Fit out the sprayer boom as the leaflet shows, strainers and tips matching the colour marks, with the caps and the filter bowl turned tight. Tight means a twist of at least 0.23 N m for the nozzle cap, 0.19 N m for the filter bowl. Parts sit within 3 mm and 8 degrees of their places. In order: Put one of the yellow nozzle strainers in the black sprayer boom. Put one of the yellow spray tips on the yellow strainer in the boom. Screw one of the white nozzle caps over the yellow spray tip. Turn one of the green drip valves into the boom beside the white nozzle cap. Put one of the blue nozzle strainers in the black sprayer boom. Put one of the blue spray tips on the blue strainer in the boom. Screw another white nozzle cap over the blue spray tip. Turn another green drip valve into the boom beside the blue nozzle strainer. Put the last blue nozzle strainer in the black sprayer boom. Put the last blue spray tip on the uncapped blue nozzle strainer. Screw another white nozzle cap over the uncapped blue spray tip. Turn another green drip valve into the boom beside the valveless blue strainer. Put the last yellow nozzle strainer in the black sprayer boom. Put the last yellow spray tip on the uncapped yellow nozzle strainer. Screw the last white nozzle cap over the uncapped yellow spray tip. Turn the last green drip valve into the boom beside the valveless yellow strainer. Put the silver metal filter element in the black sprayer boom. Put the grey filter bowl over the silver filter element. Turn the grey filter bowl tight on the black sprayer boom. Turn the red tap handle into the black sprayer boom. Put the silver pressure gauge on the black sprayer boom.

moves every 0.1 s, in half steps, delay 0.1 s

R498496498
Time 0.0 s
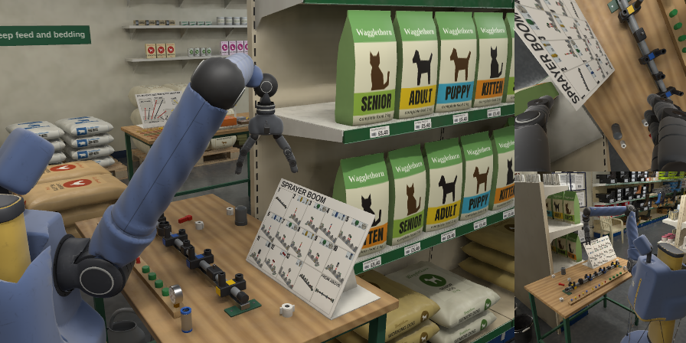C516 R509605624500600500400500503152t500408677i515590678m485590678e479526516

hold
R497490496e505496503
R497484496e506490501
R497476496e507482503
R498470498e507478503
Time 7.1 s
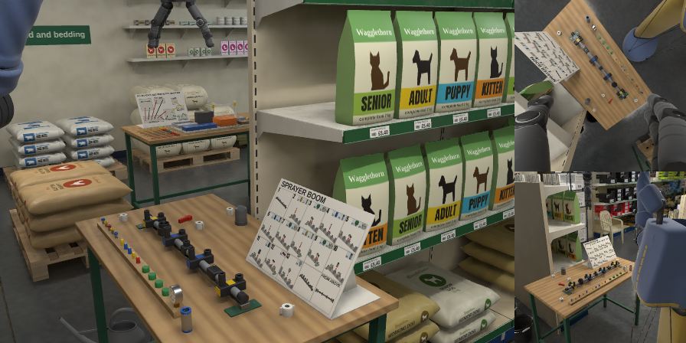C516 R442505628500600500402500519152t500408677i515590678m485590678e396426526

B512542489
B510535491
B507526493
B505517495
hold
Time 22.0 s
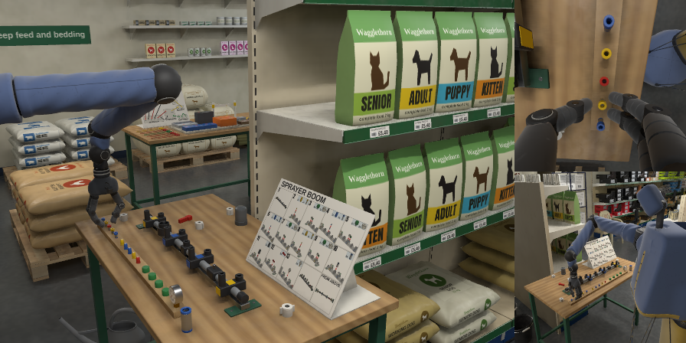C516 R355671679500600500416500446023t500476676i515522678m485522678e428535618

Rt500504500i500495500m500495500
Rt500504500i500495500m500495500
Rt500504500i500495500m500495500
Rt500504500i500495500m500495500
Rt500504500i500495500m500495500
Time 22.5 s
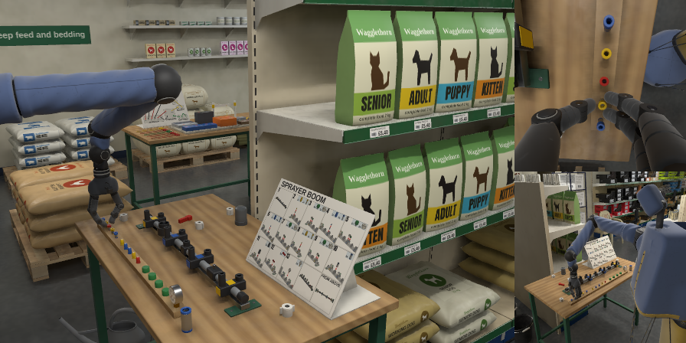C516 R355671679500600500416500446009t500482676i515514678m485514678e428535618

Rt500504500i500495500m500495500
Rt500504500i500495500m500495500
Rt500502499i500498499m500498499
Rt500507497i500495497m500495497
Rt500512494i500491495m500491495
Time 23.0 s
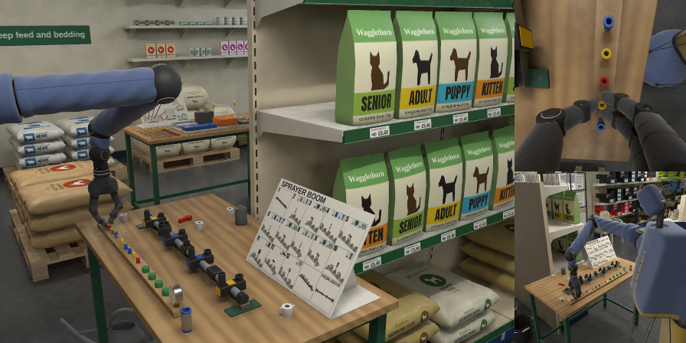C516 R354671679500600500416500446002t500485677i515510679m485510679e428535618

Rt500513494i500490496m500490496
Rm500490496
Rt500511495
hold
Ri500491496
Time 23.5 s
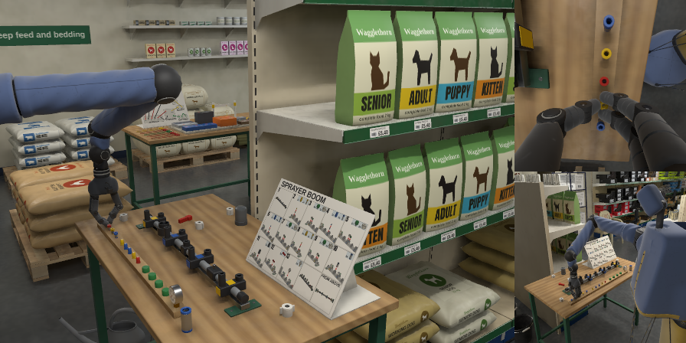C516 R354671679500600500416500446000t500489675i515508677m485507677e428535618

Rt500510496
Rt500505497i500496497m500497498
Rt500497500i500504499m500506500
Rt500491502i500510501m500511502
Rt500490502i500511502m500512502
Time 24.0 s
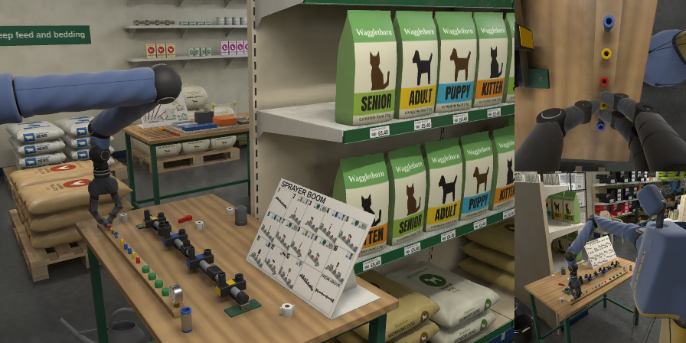C516 R355671679500600500416500446000t500489675i515509677m485508676e428535618

Ri500510502m500511502
Ri500508501m500508501
Rt500499500i500502500m500502500
Ri500499500m500499500
Rm500498500
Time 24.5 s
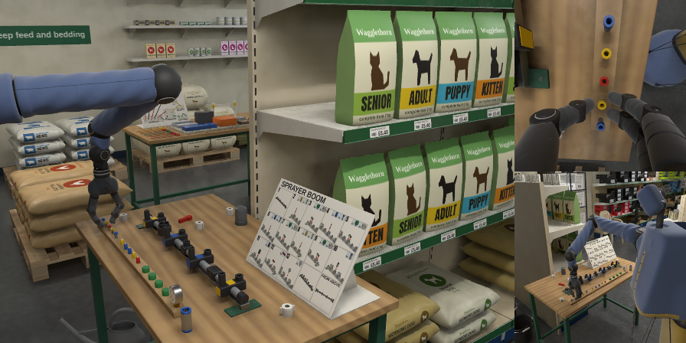C516 R354671679500600500416500446019t500479676i515521678m485521678e428535618

Ri500498500
hold
hold
R500498498
R500498500
R500498500
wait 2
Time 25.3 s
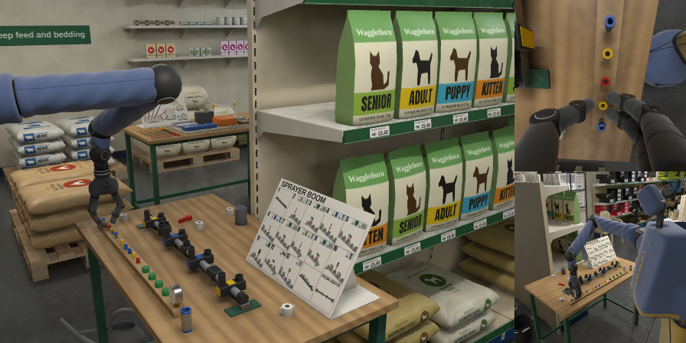C516 R355671679500600500416500446018t500479676i515519678m485520678e428535618

Rt500504500i500495500m500495500
Rt500505500m500494500
Ri500495500m500494500
Rt500505500i500494500m500494500
Rt500505500i500495500m500494500
Rt500505500i500494499m500494499
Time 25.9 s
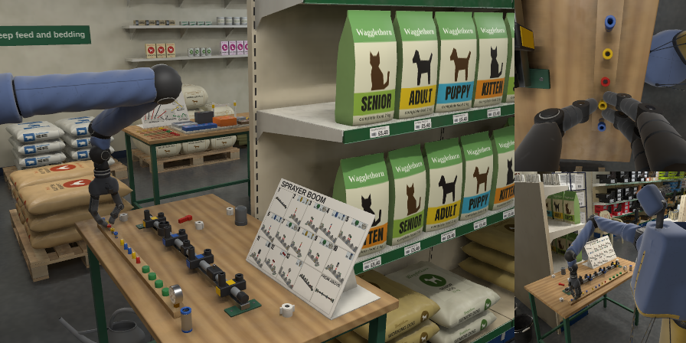C516 R355671679500600500416500446005t500485677i515513678m485513679e428535618

Rt500501500i500499499m500498499
Rt500503498i500497498m500497498
Rm500497498
Rt500504498i500496499m500496498
Rm500496499
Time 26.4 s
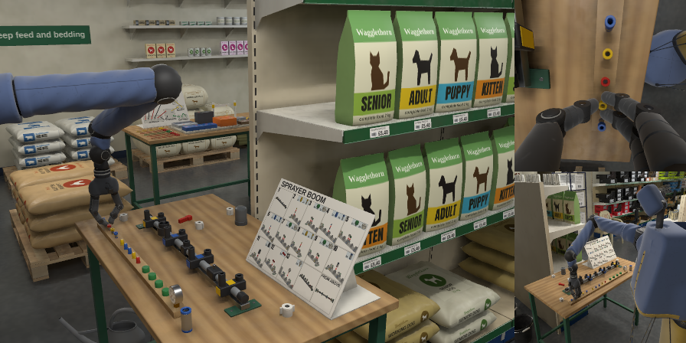C516 R355671679500600500416500446001t500487676i515511677m485511678e428535618

R498496498
R498490498
R498484498e501490494
R498476498
R498468498
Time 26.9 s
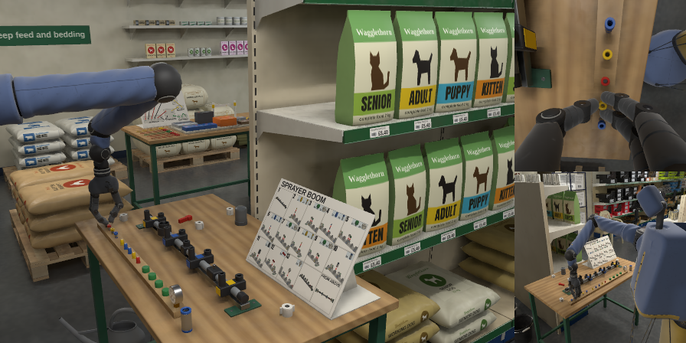C516 R355670679500600500416500446001t500487676i515510678m485510678e428534617

R498456498
R498450498
R498440500e505472485
R500434500
R508430498
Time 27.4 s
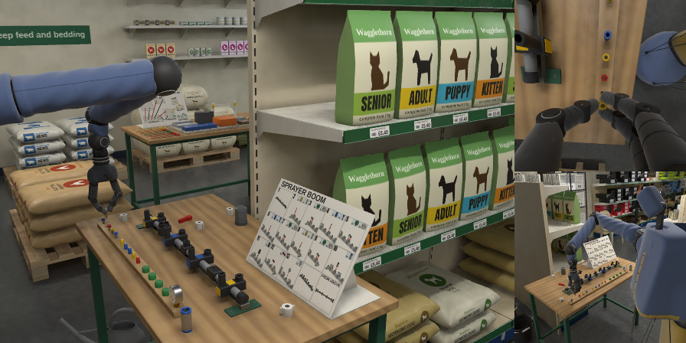C516 R355657679500600500416500446001t500487676i515510678m485510678e429528614

R522436496
R540444496e516480452
R554460495
R562474495
R566486494
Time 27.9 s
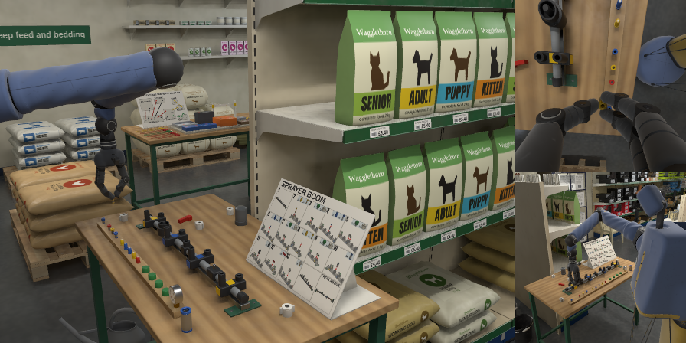C516 R365643678500600500416500446001t500487676i515510678m485510678e432522603

R568492494
R570496494e514508450
R568498494
R564496495
R558496494
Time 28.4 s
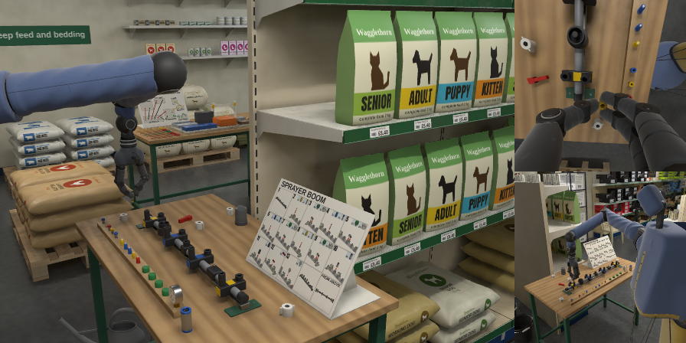C516 R384642677500600500416499446001t500487676i515510678m485510678e436524590

R548498496
R536502499
R526506499
R512508498
R502508498e500500500
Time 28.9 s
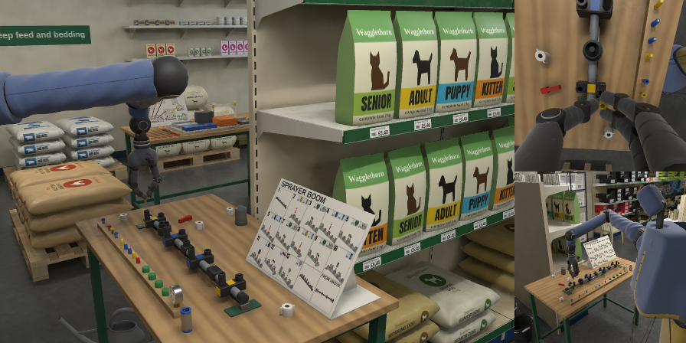C516 R395644676500600500416500446001t500487676i515510678m485510678e438527583

R498504498
hold
hold
hold
R495500497
R495504497
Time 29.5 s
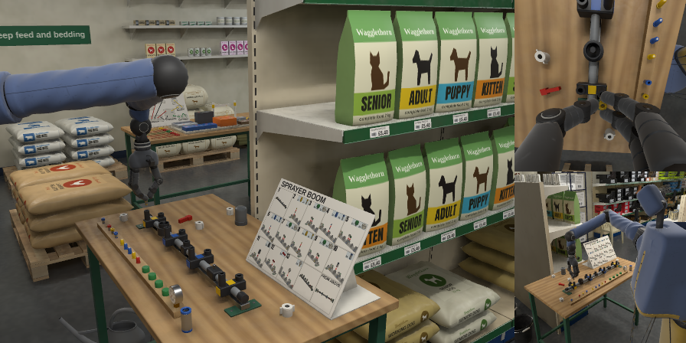C516 R396645676500600500416500446001t500487676i515510678m485510678e438526583

R495508497
R495512497
R497514496
R498514498
R498514498
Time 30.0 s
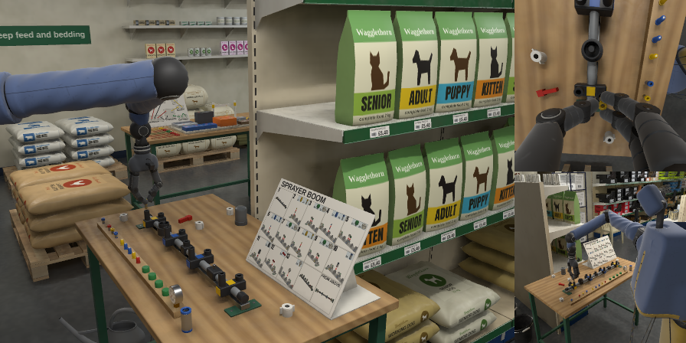C516 R395649676500600500416500446001t500487676i515510678m485510678e438528584

R496514499
R498514498
R498514498
R498514498
R498512498
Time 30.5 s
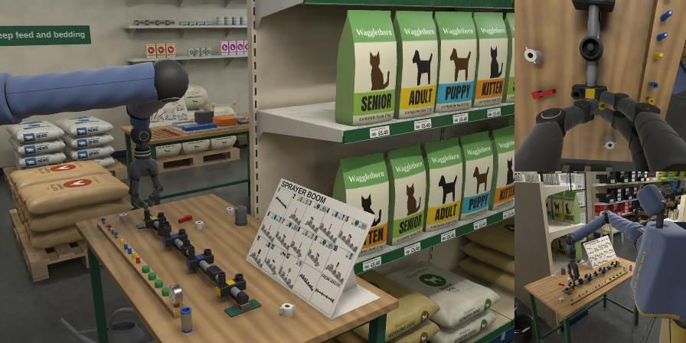C516 R395653676500600500416500446001t500487676i515510678m485510678e438529585

R498508498
R498504498
hold
hold
Ri500498499
Rt500500499i500501499m500501499
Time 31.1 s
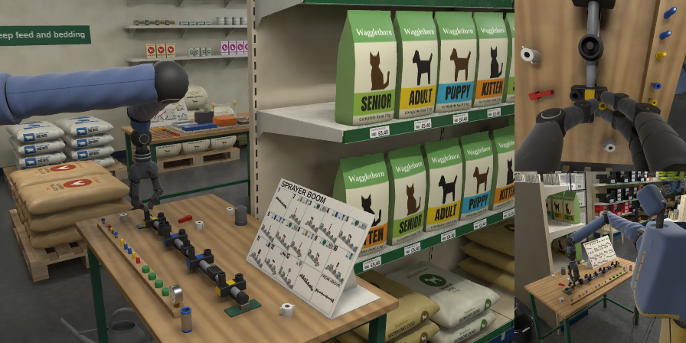C516 R395655676500600500416500446001t500487676i515510678m485510678e438530585

Rt500495500i500507500m500507500
Rt500491500i500511500m500511500
Rt500491501i500511501m500511501
hold
Ri500503500m500503500
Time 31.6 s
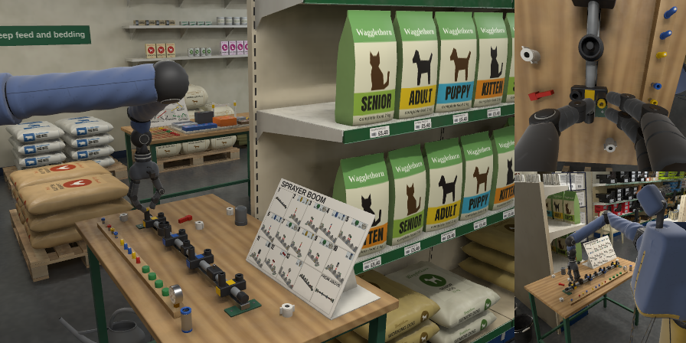C516 R395656676500600500416500446020t500478676i515520678m485520678e438530585

hold
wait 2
R498490498
R498480498
R495468497
R492460493e501486487
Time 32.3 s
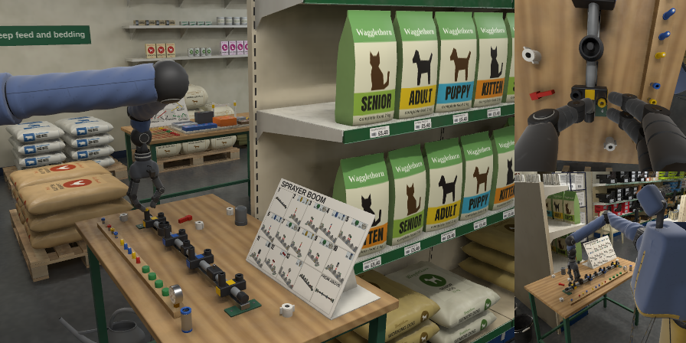C516 R395654676500600500416500446023t500477677i515522678m485522678e438530584

R486464474
R480476451
R471492430
R465506421
R463514420
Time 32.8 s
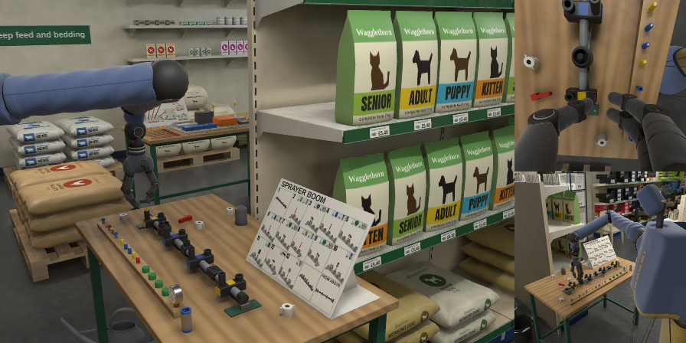C516 R392648667500600500416501446023t500477677i515522678m485522678e439529576

R463518422
R465518421e505520446
R466522423
R470532435
R474544446
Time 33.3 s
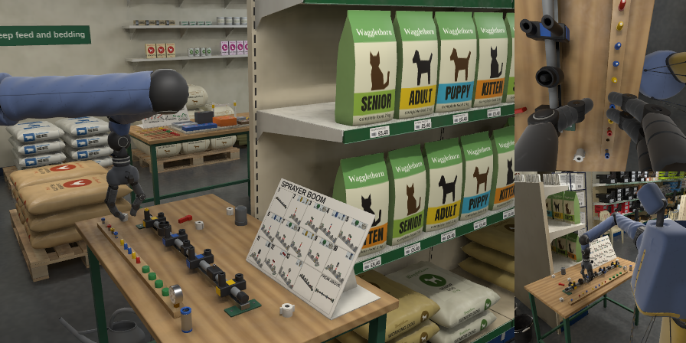C516 R383653646501600500416501446023t500477677i515522678m485522678e441535562

R485546466
R492548483
R496546493e499524496
R497540496
R498530498
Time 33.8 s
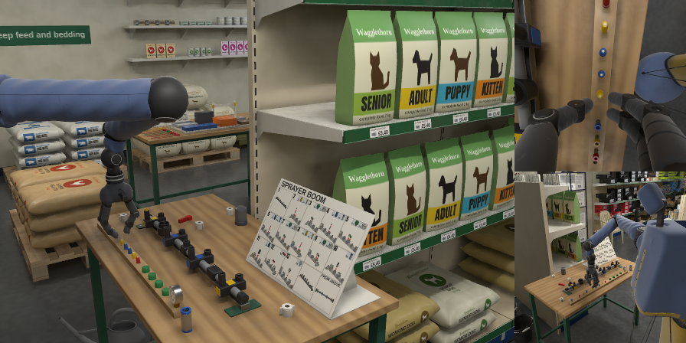C516 R379666638500600500416500446023t500477677i515522678m485522678e441540560

R498522498
R497518496
R498510498
hold
R498500498
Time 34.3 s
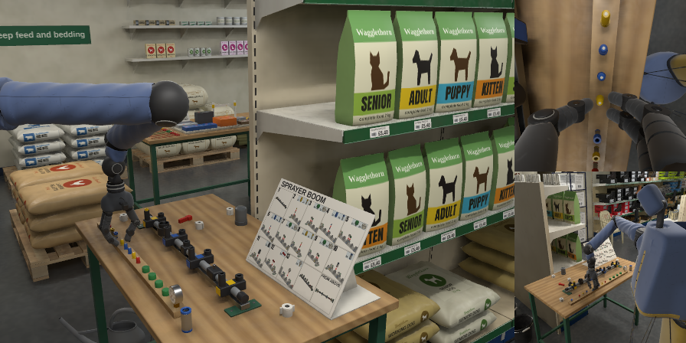C516 R379673638500600500416500446023t500477677i515522678m485522678e441542562

hold
hold
R498494498t500504500i500496500m500496500
R498492498t500505500m500495500
Rt500505500i500496500m500495500
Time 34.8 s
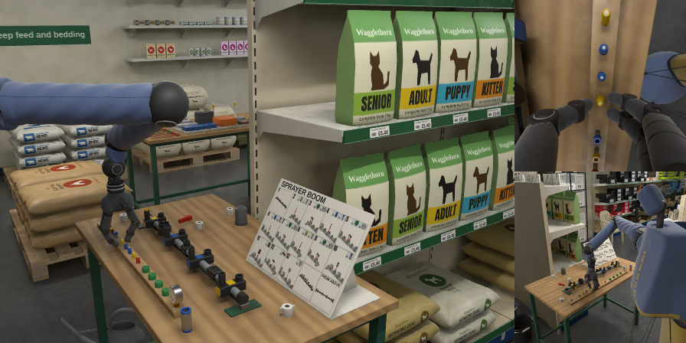C516 R379673638500600500416500446022t500477677i515522678m485521678e441542562

Rt500505500i500496500m500495500
Rt500505500i500496500m500495500
Rt500505500i500496500m500495500
Rt500505500i500495500m500495500
Rt500505500m500495500
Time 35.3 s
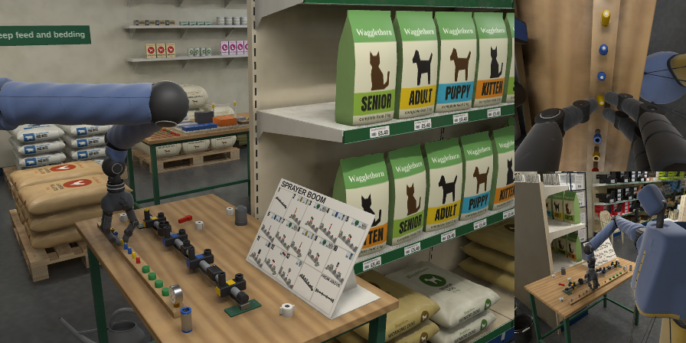C516 R379672638500600500416500446007t500485677i515515678m485514678e441542562

Rt500500499i500501500m500495500
R498492498t500503498i500498499m500499499
R498486498t500505498i500496499m500499499
R498476498t500504499
R496466499i500495498
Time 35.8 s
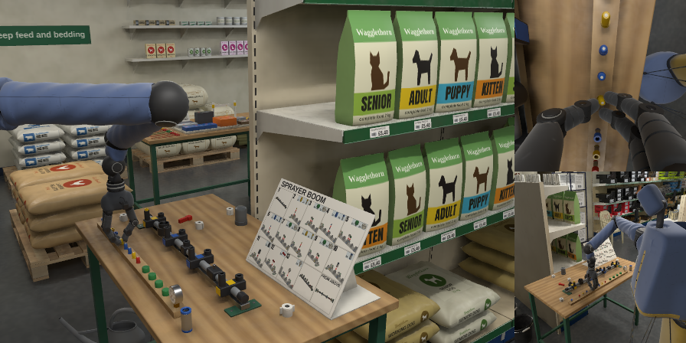C516 R380671638500600500416500446002t500488676i515515678m485509677e441542561

R496456501
R498450500t500502499
R500440500i500496499
R500432502
R500430512498500500500t500503499
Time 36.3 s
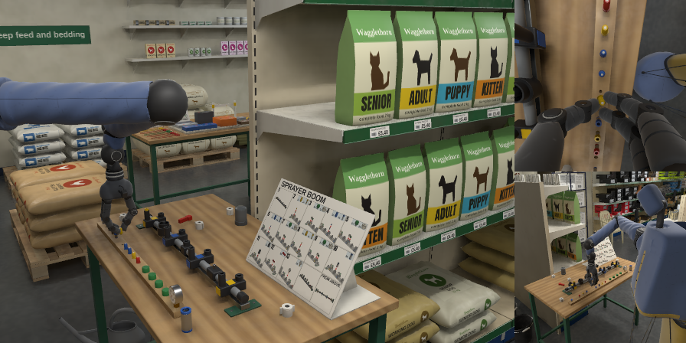C516 R380660638500600500416500446001t500488677i515514678m485509677e441540557

R506434527
R513448544496500503500e499478523
R518464558495500505500t500504499i500495498
R522478565495500505500t500503499
R524492566495500503500i500496498
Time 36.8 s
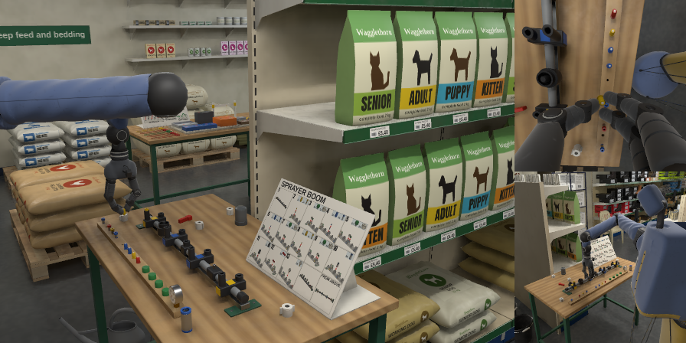C516 R383645647498600499416497446001t500488677i515515678m485509677e441535561

R524498568496500503500
R522498567499500504500
R522496565499500504500e494486548
R521498563499500504500
R518500558498500502500
